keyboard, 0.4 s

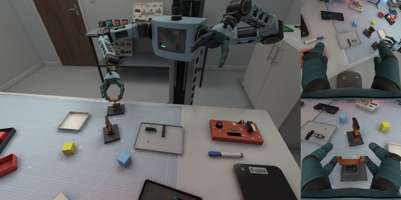R -229 489 657, 8 53 -84, -100 0 -10, 78, tips 19 -47 131, 19 47 131, -19 37 132, -19 -38 132. L 215 270 606, -58 66 -47, -79 -32 52, 112, tips 19 66 131, 19 -66 131, -19 -66 131, -19 66 131. Base. Camera 616, -4 63 78, 100 6 0

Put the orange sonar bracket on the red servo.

R> a4 f8 w6 q1
